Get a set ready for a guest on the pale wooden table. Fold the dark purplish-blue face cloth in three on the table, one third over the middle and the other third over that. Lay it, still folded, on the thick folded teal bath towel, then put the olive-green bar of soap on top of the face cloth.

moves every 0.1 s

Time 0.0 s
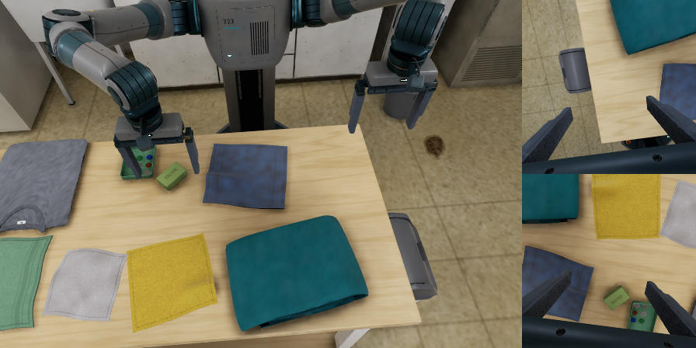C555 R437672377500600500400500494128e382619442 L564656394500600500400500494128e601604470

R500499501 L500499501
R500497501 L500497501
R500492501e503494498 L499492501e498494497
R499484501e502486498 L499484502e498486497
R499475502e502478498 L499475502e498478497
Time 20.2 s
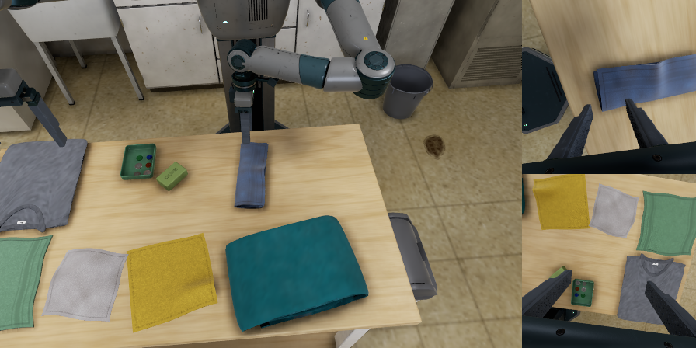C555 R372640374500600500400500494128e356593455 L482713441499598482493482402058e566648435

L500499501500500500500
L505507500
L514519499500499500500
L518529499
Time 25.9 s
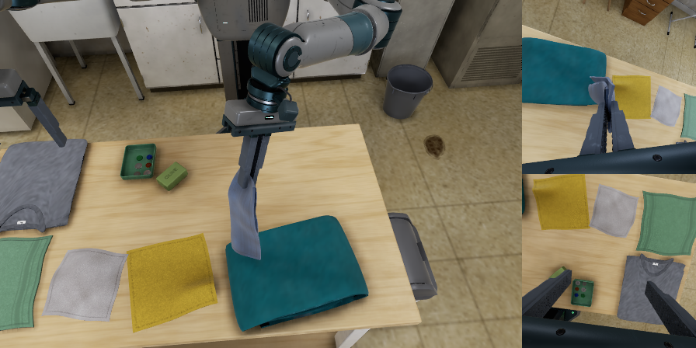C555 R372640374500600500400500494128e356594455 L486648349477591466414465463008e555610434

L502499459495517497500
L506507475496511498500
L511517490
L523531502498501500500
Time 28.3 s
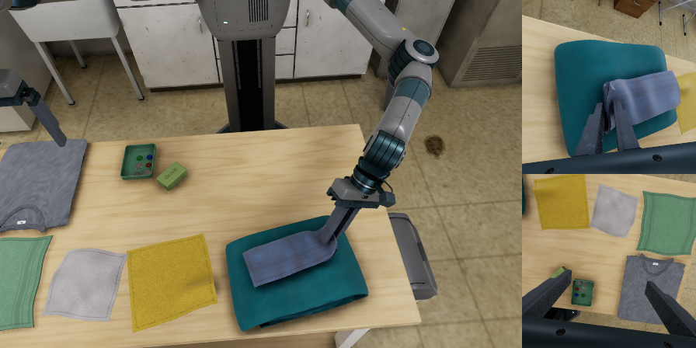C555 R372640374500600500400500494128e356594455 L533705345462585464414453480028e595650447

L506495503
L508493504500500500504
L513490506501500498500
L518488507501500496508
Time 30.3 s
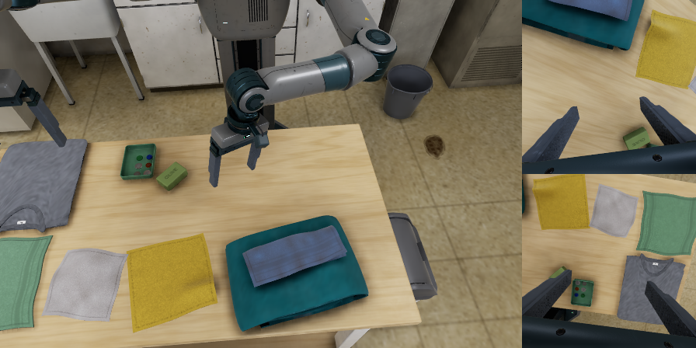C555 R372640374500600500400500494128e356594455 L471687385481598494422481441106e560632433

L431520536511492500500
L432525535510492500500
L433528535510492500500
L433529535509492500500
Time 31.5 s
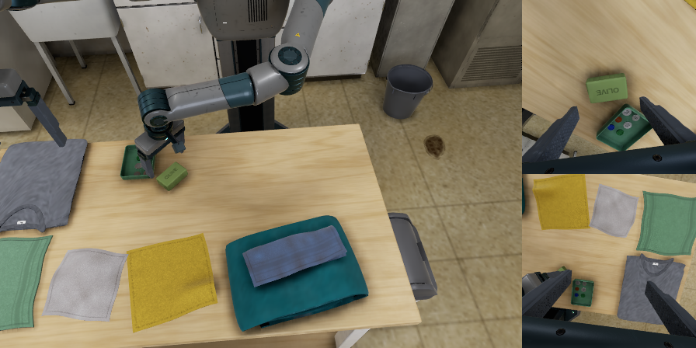C555 R372640374500600500400500494128e357594455 L422707412482597516436501423106e512644436

hold
hold
hold
L501499502
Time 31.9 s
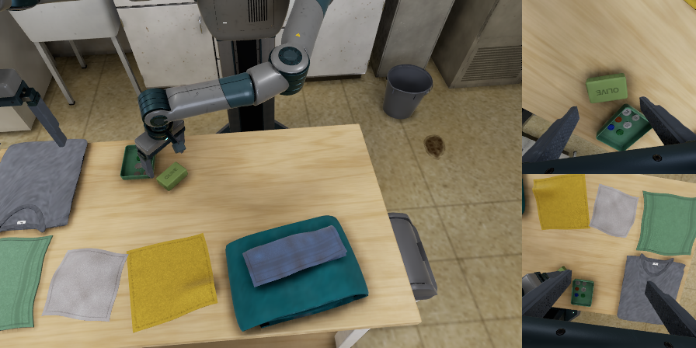C555 R372640374500600500400500494128e357594455 L422707412482597516436500424106e512644436

hold
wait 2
L502514502
L502529502500499500500
L502539502
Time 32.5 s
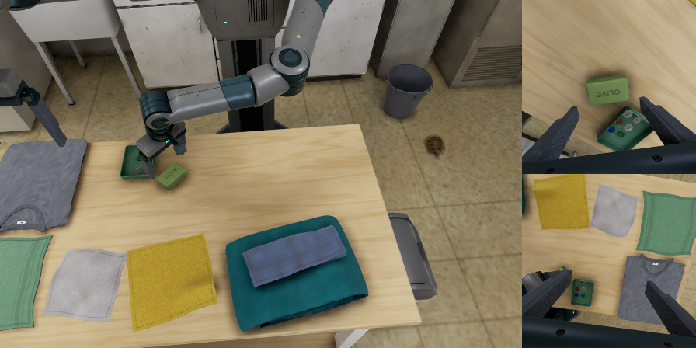C555 R372640374500600500400500494128e357594455 L422711412482597516436501423106e512646437

L501537501
L501529501
L501520501499500501490
L501512502
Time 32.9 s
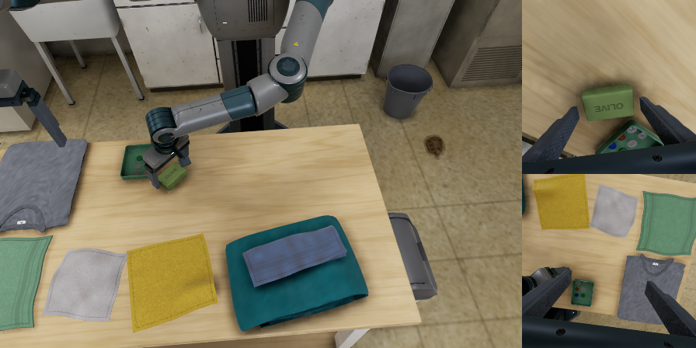C555 R372640374500600500400500494128e357594455 L422723412482597516436501423106e512653438

L501506501499500500460
L501501501500500500460
L501499501500500500490
L501499501500500500490
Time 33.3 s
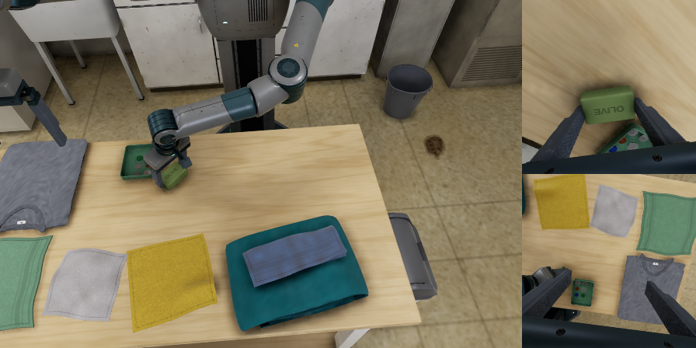C555 R372639374500600500400500494128e357594455 L422724412482597515436500423084e512653438

L501498501500500500490
L501494501
L501488501
L501476501
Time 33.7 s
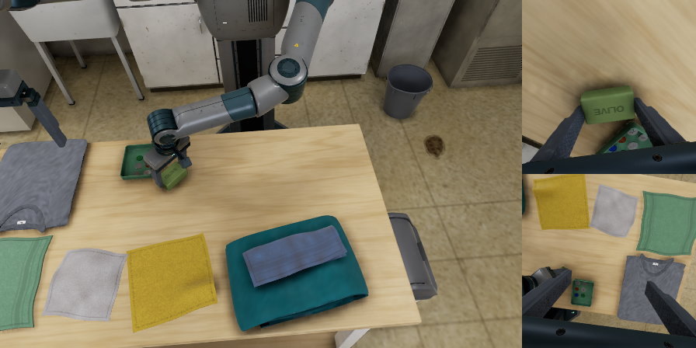C555 R372640374500600500400500494128e357594455 L422723412482597515436500423084e512653438

L501467501
L501471502
hold
hold
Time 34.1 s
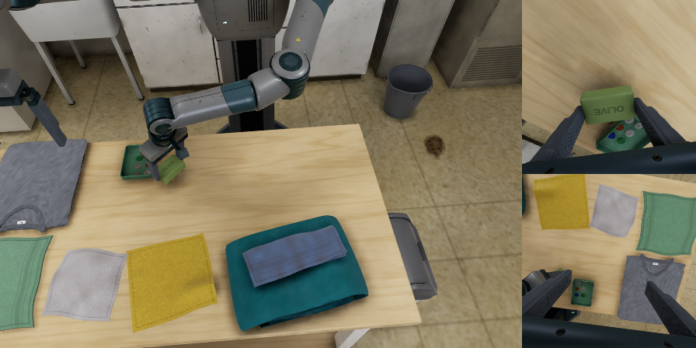C555 R372639374500600500400500494128e357594455 L422714412482597515436500423084e513648437

L501498501
hold
L502496500500499500500
L508483496500494500500
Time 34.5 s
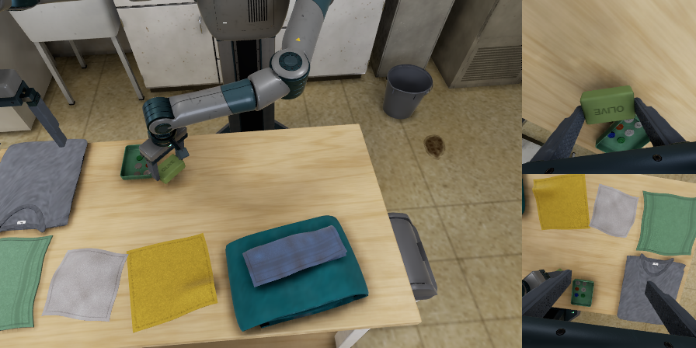C555 R372640374500600500400500494128e357594455 L422714412482597515437500423084e513648437

L515468490500488500500
L524452483500482500500
L529444479500478500500
L533447476500474500500
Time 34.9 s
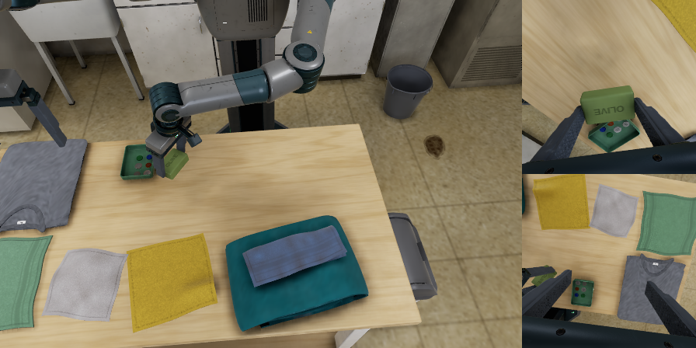C555 R372640374500600500400500494128e357594455 L430698405479597511455500411084e520640434

L535457474500471500500
L536473473500468500500
L536485473500467500500
L536494473500467500500
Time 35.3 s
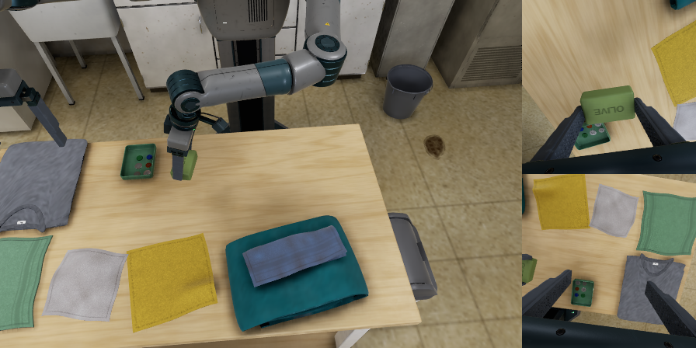C555 R372640374500600500400500494128e357594455 L441690395476597502491500400084e532634432

L536496473500467500500
L537497473500467500500e524502500
L537497473500467500500
L537498473500467500500
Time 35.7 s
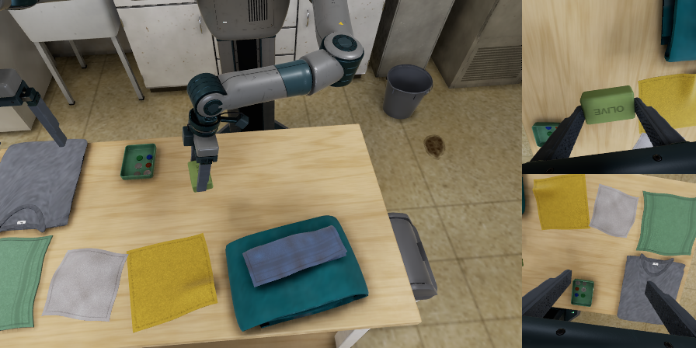C555 R372640374500600500400500494128e356593455 L453689385477597493530501405084e541634431

L537498473499467500500
L538498473499467500500
L538497474499467500500
L538497474500467500500
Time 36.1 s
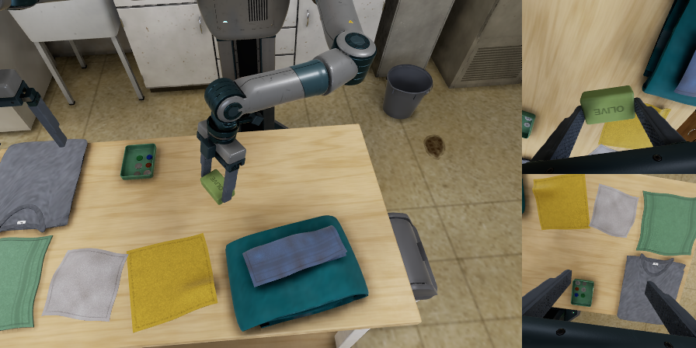C555 R372640374500600500400500494128e356593455 L465689375482597485564500423084e549633431

L538497474500467500500
L538497473500467500500
L538497474500467499500
L538497474499467499500
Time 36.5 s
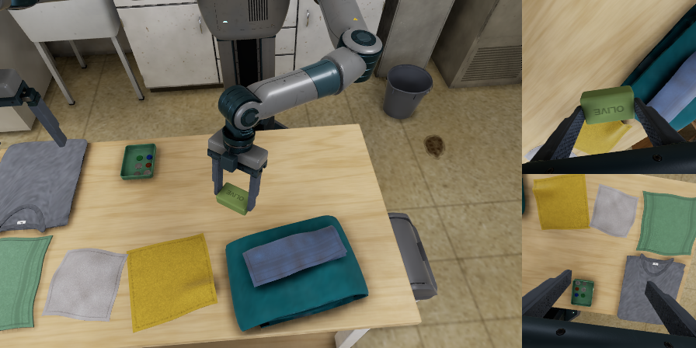C555 R372640374500600500400500494128e356593455 L477688365489597479589500454084e552631432

L539498475499467499500
L539498475499467500500
L539497475500467500500
L539497475500467500500
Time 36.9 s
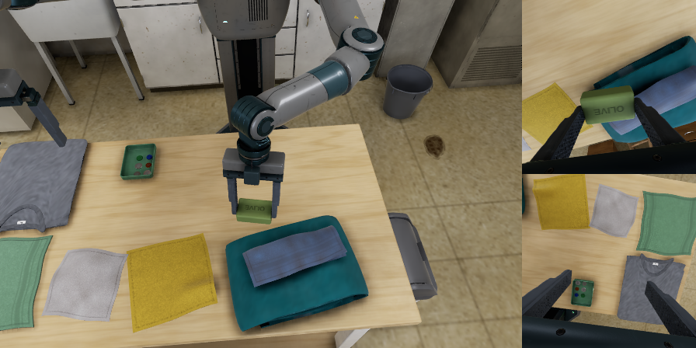C555 R372640374500600500400500494128e356593455 L490688356498597477600500492084e552630432

L540499474499468500500
L543504472499472500500
L545509470499477500500
L545514470499486499500
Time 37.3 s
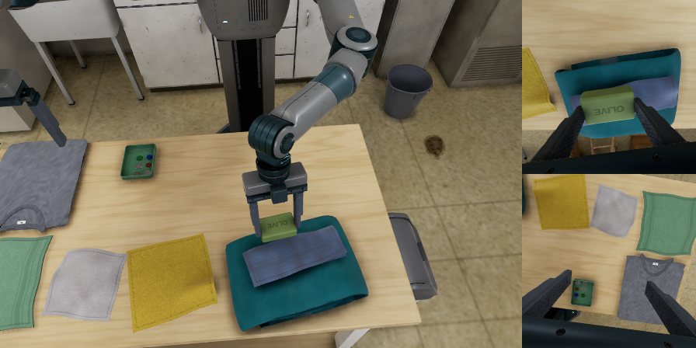C555 R372640374500600500400500494128e356593455 L504690345505597478597500524084e549629431

L541518473499493499500
L528522482
L514525492
L504524499
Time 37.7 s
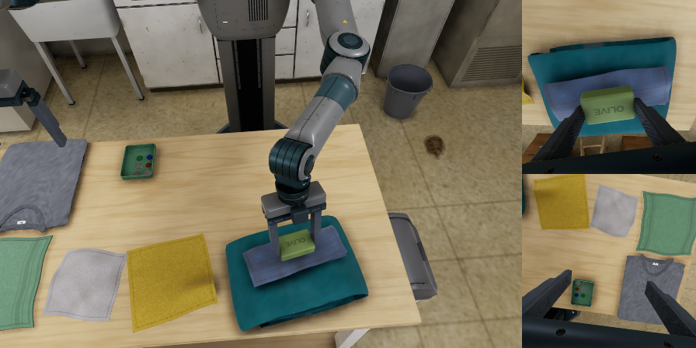C555 R372640374500600500400500494128e356593455 L513698338507597477596500528084e545632431

L501519502
L501510503
L501504503
hold
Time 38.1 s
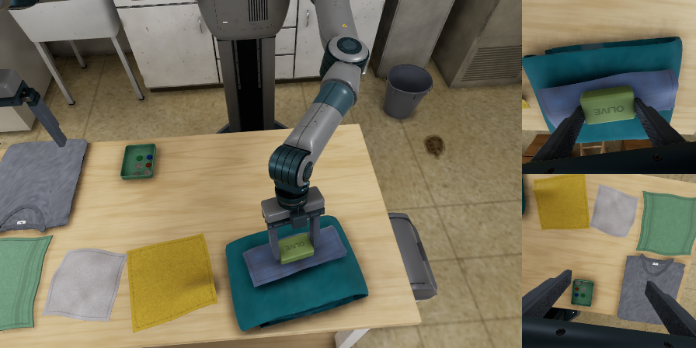C555 R372640374500600500400500494128e356593455 L513702338507597477596500528084e545635431

hold
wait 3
L501498504
hold
hold
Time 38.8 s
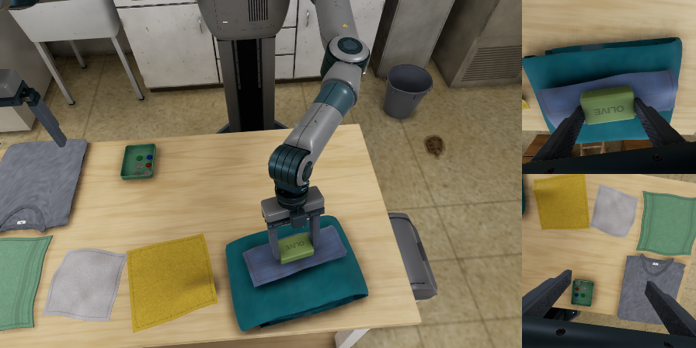C555 R372640374500600500400500494128e356593455 L513702338507597477596500528084e546635431

hold
hold
L501498502500500500520
L501496502
hold
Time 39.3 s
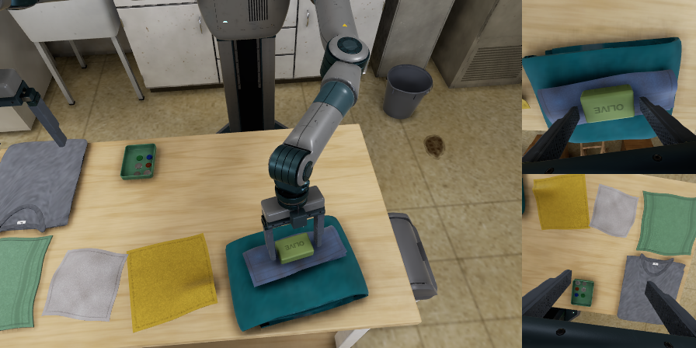C555 R372640374500600500400500494128e356593455 L513702338507597477596500528104e545635431

L501496502
L501491503
L501481503
L501465503
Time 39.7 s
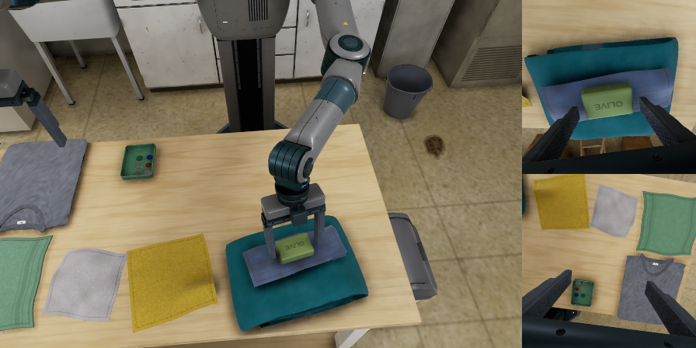C555 R372640374500600500400500494128e356593455 L513698338507597477596499528104e546634431

L501452506500500501505
L502447515
L504449526500500500507
L506456538
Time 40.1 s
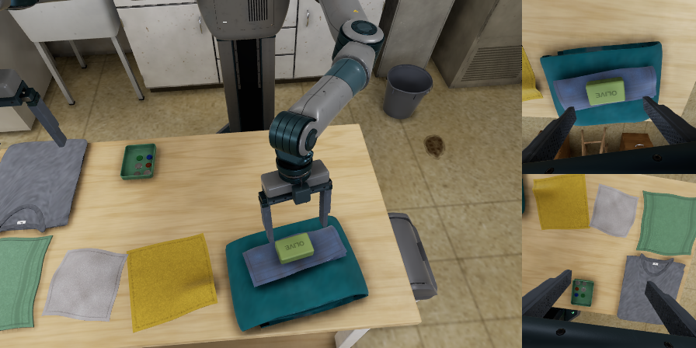C555 R372640374500600500400500494128e356593455 L513681343507597477596500528116e552625432

L507461545500500500508
L507465549
L506466549501500501504
L505471544
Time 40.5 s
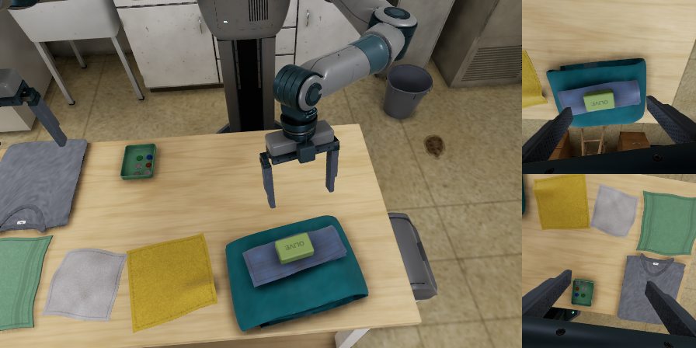C555 R372640374500600500400500494128e356593455 L516669359507597476596500528128e569620435

L504477535
L503486522
L502494511
hold
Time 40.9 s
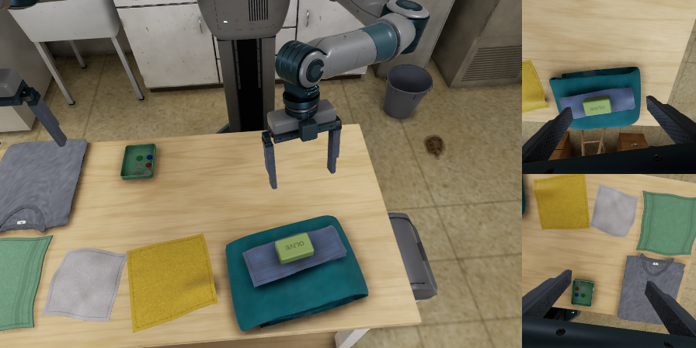C555 R372640374500600500400500494128e356593455 L517665366507597477596500528128e575617437

hold
hold
hold
hold
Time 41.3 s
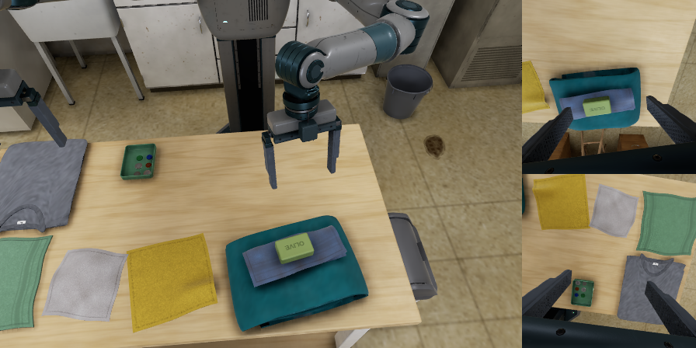C555 R372640374500600500400500494128e356593455 L517665366507597477596500528128e575617437

L501499501
hold
hold
hold
hold
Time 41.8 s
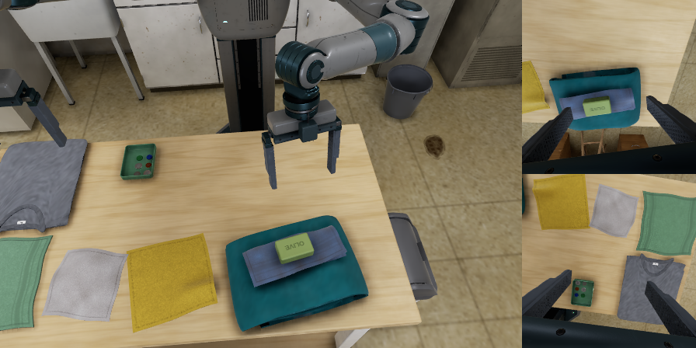C555 R372640374500600500400500494128e356593455 L517665366507597477596500528128e575617437

hold
hold
hold
hold
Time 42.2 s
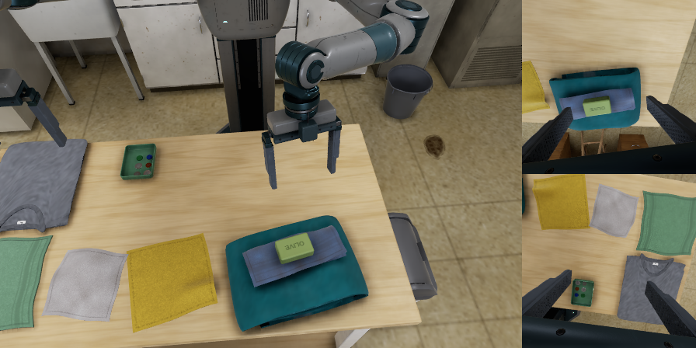C555 R372640374500600500400500494128e356593455 L517665366507597477596500528128e575617437

done
